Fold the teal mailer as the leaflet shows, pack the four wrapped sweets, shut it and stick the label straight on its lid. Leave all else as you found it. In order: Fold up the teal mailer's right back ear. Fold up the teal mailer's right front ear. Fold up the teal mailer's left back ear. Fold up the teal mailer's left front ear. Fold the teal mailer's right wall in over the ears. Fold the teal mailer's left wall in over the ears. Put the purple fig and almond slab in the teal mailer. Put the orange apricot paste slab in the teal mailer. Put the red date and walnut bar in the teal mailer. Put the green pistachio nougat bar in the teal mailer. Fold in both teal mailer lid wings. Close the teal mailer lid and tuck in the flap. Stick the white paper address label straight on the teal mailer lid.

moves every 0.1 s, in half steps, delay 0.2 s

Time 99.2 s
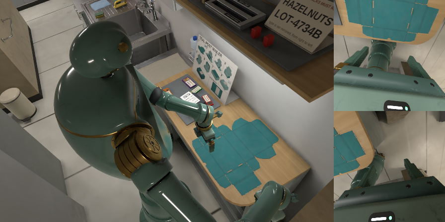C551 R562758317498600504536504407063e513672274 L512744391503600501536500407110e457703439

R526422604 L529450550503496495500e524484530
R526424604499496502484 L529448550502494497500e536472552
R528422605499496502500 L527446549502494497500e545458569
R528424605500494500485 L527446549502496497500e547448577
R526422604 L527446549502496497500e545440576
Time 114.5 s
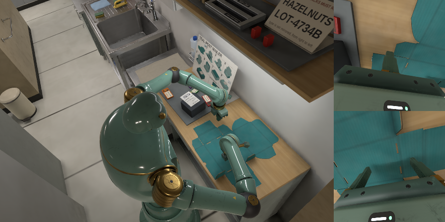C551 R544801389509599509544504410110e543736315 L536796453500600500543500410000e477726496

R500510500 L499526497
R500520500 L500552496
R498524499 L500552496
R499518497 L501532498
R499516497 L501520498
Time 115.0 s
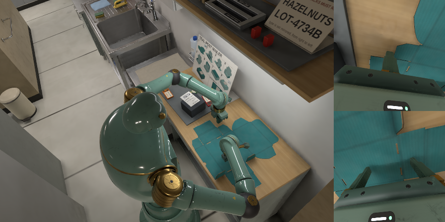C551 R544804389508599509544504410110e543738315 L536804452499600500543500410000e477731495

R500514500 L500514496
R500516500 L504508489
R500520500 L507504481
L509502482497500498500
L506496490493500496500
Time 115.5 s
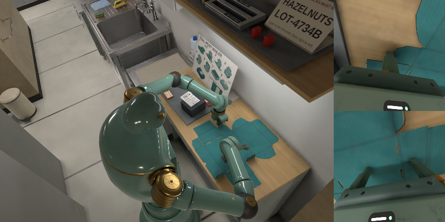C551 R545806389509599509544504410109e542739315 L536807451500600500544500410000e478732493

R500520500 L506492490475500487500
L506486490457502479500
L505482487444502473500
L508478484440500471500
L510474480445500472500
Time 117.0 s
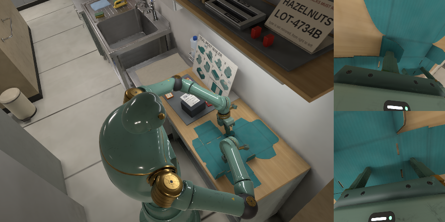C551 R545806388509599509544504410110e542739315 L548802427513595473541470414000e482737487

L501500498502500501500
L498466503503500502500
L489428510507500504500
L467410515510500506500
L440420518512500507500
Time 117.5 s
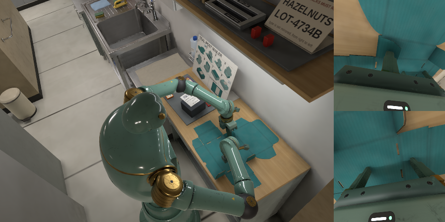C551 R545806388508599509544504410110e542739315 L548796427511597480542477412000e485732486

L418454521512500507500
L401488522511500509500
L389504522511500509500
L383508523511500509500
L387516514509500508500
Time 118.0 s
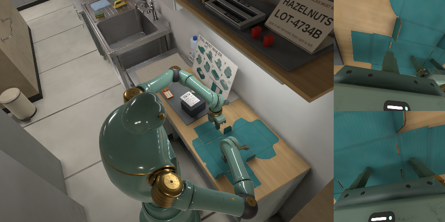C551 R545806388509599509544504410110e542739315 L526787432506599490543489411000e477723498

L391528503509500508500
L396540491509502508500
L404548485508502507500
L440556487505500503500
L476560493
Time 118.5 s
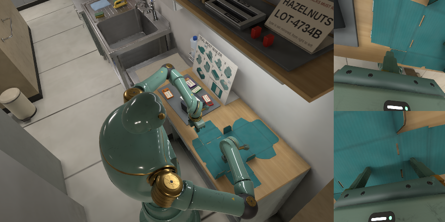C551 R545806388509599509544504410110e542739315 L498795432501600499543498410000e468725503

L499548497501500503500
L503532499
L502520501
L503514499
L508508491e504514493
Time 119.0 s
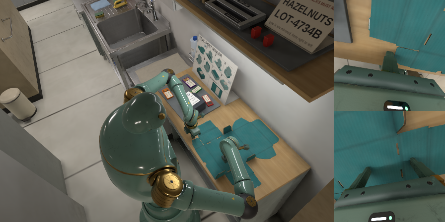C551 R545806388509599509544504410110e542739315 L495806431500600500544500410000e467732501

L510504483
L510500483497500498500
L508496491493500496500
L508490491475500487500
L508486491455500478500
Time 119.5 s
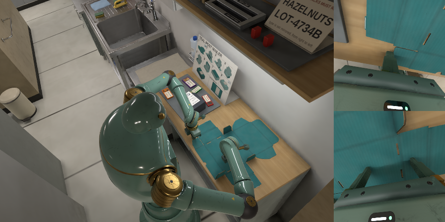C551 R545806388509599509544504410110e542739315 L495807430501600499544499410000e468734500

L508484491444500473500
L508480491441500470500
L512472484446500473500
L517468480458500477500
L523468465481500489500
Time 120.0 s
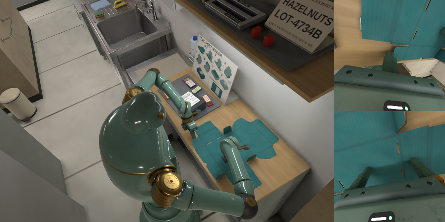C551 R545806388509599509544504411110e542739315 L497800427522587456538451421000e441733510

L530474450503500502500
L536490435521500512500
L538512432530500516500
L534522439533498515500
L530534446531498514500
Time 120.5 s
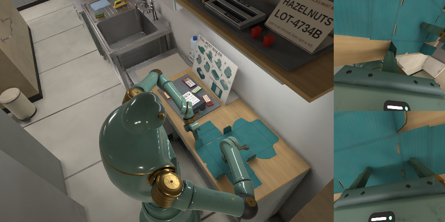C551 R545806388509599509544504410109e542739315 L504795414520589459538454420000e456737504

L524538461525500513500
L513534478516500508500
L505520491508500502500
L500502500503500502500
L495462504502502504500
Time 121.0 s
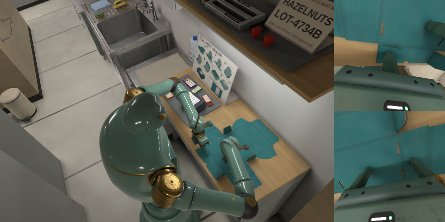C551 R545806388509599509544504410109e542739315 L508804406512597477542474413000e475741491

L495422513507500504500
L506408534509500505500
R496518500 L512420549511506504514
R496506500 L494446541508534498510
R496494500 L470470524505562491524
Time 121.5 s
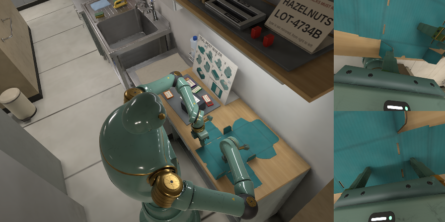C551 R545806388509599509544504410109e542739315 L508787412509598483541481411010e479728494

R497480501 L469488512507578492500
R499470502 L485496510510582494540
R495480509 L498502508513582494524
R487494518 L500502507515582495529
R483502525 L499502509515582495500
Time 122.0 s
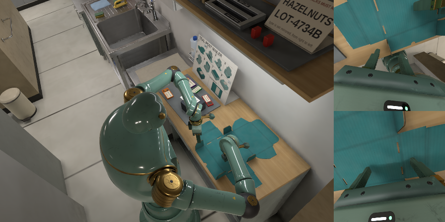C551 R544802389509599509544504410110e543737316 L501784418505599486476487404058e477725497

R480502525 L500500512515582495524
R479502527 L499502509515582495500
R479502527 L501506505513578494505e509512489
R482504526 L511532490512554491500
R481504524 L520556475511528490500
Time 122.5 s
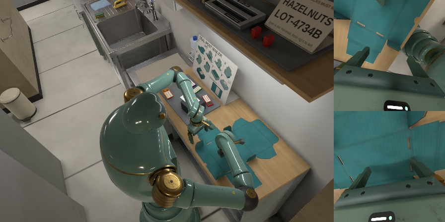C551 R539802396509599509544504410110e543738323 L500785424503600496416501445110e480725494

R488504516 L516544477507512492500
hold
hold
R498498499 L497500501498498499500
hold
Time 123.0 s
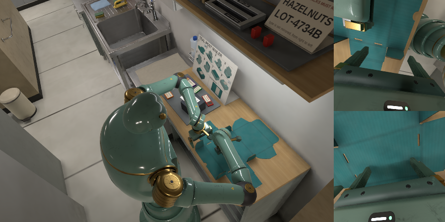C551 R537803400509599509544504410110e543739327 L503793421508600501410507457110e483731489

hold
R500508500 L501520498503500495500
R500516500 L504538498506500490500
R498518499 L503530499505498491500
R498516499 L503510499
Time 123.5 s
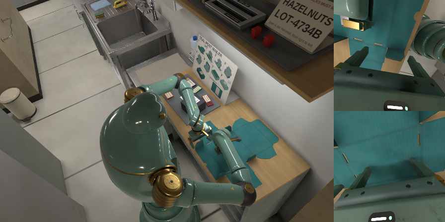C551 R537805399509599509544504410110e542740327 L504798421511599502410511457110e483734488

R498516499 L507500504498500503500
R498520499498500499500 L515496509496500507500
R498522499 L523486512497500505500
L525476513498500503500
L530472516
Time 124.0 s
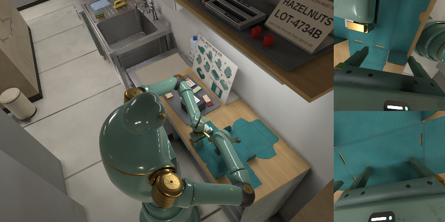C551 R537806399509599509544504410109e542741327 L506798422509600501410509456110e482733489

L537472520
L546474525503500495500
L551480528504500493500
L553490529504500493500
L551500531504500493500
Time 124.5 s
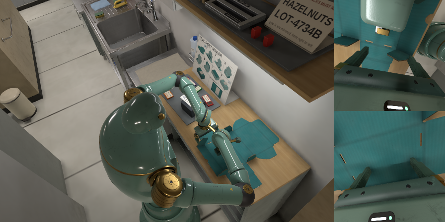C551 R537806400509599509544504410109e542741327 L514790426509600501410508457110e483728490

L548510529
L543518526e495520497
R498522499497498501500 L534522521
L525522517
hold
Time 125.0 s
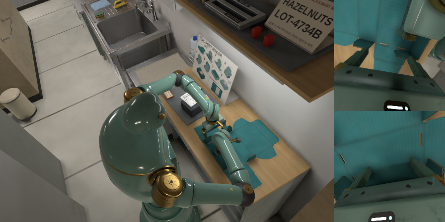C551 R537806400509599509544504410109e542740327 L525790432509600501410509457110e483729490

L501512503503500495500
L476500490
L452488476501500498500
L435490468502500497500
L440492471502500497500
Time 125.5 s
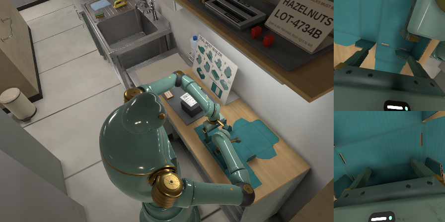C551 R537806400509599509544504410109e542741327 L521789430510600501411509456110e483728490

L493482503496500507500
L555474537490500520500
L597486551490500520500
L608510546493500512500
L588546536494500510500
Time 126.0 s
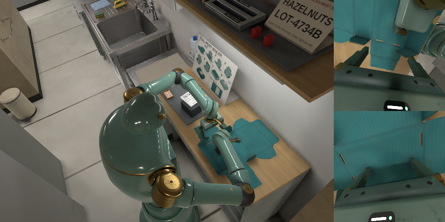C551 R537806400509599509544504410109e542740327 L524785433501600497410500456110e484724490

L559570530493500512500
L529556517
L510524506
L502504501501500498500
hold
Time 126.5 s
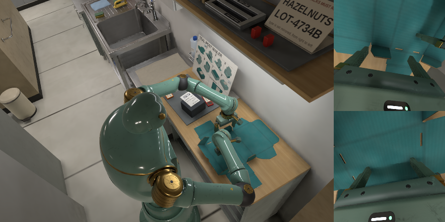C551 R537806400509599509544504410109e542740327 L538795439493599492411491456110e488731484

hold
hold
hold
L503502502
L504502505
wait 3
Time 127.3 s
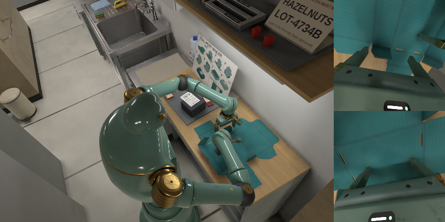C551 R537806400509599509544504410109e542740327 L538796439494600493410491456110e488731484

L500512500498500503500
L497522498496500507500
L491516495498502503500
L486502492502502497500
L482486491503500495500
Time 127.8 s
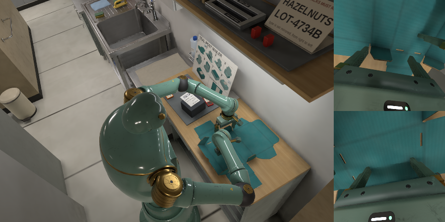C551 R537806400509599509544504410109e542740327 L537798439491599491411488457110e488732483

L475476487
L467472480498500503500
L462472477
L457476474496500507500
L453480474496500511500
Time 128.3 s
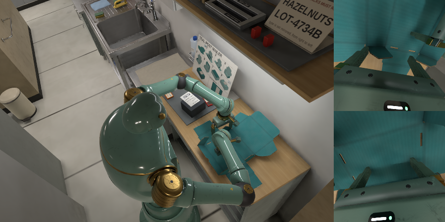C551 R537806400508599509545504411109e542740327 L531792436494600493410492456110e486729487

L453488474494502515500
L454496475494502515500e496504502
L457504479492500514500
L460510481493500512500
L469516486498500503500
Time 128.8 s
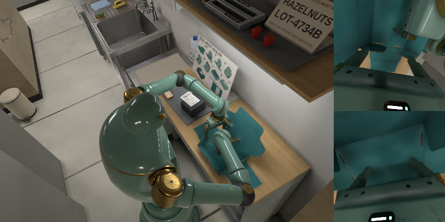C551 R537806400509599509545504411109e542740327 L520788430487599490411484457110e485727489

L479518492503502495500
L488516497503502495500
L494512499
L502510504
L509510508497500510482
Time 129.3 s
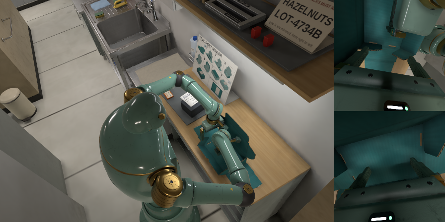C551 R537806400509599509545504411109e542740327 L517790428492599492410490458110e483728490

L515512509
L514516508498500503481
L515520509503500495500
L514522508507500488484
L514526508511500481500
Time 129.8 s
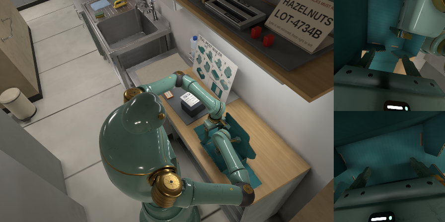C551 R537806400509599509545504411109e542741327 L520790430492599492410490458075e484729489

L509524505512500477491
L504526505508500484500
R501518498 L499522502
R504498498 L497522501
R504474498499502502462
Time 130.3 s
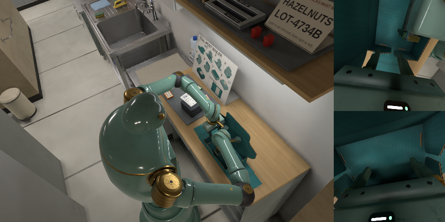C551 R537806400509599509545504411109e542740327 L523792431508600499410507457049e483730490

R505444499
R504426498500500500460
R511428490499500502461
R520438479497500505460
R528452461497500505477
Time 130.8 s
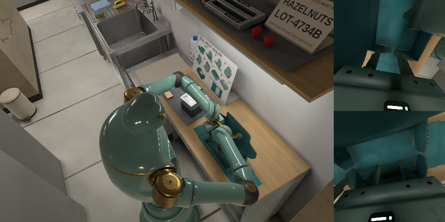C551 R538793398508599509544504410032e546732325 L523792432508600499410507457049e483730490

R538466441499500502495e503480437
R551480419503500495500e493494407
R562494400505500487495e480500385
R565500392506500485500e468502378
R565506392505500487500
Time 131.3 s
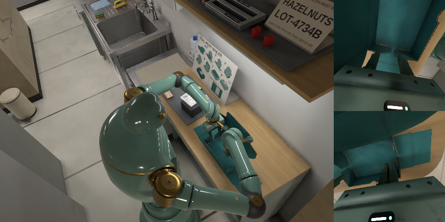C551 R547784384509599510544505410000e546727312 L523792432508600499410507457049e483730490

R565518392504500489500
R562534397503500490500
R556558410
R548570428502502497500
R528550456
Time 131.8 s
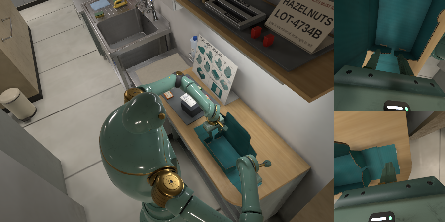C551 R565792354519597515545505411000e533728280 L523792432508600500410507457049e482730490

R509518485499500497500
hold
hold
R502502501
hold
